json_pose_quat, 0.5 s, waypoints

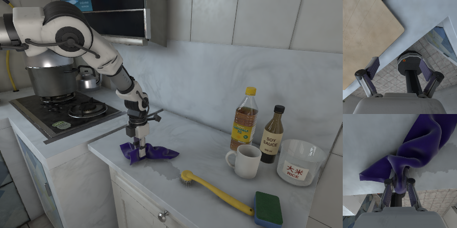R 390 -717 27, 0 0 -100, -75 -67 0, 15. L 680 247 188, 0 0 -100, 0 -100 0, 96. Camera -262 -792 497, 90 -7 -42, -7 -100 1
{"right": {"position": [0.390, -0.717, 0.027], "rotation": [0.001, 0.913, -0.409, -0.001], "gripper": 0.015}, "left": {"position": [0.680, 0.247, 0.188], "rotation": [0.001, -1.000, 0.000, 0.001], "gripper": 0.096}}

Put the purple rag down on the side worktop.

{"right": {"position": [0.409, -0.726, 0.063], "rotation": [0.011, 0.913, -0.407, 0.024], "gripper": 0.008}, "left": {"position": [0.679, 0.247, 0.188], "rotation": [0.000, -1.000, 0.000, 0.000]}}
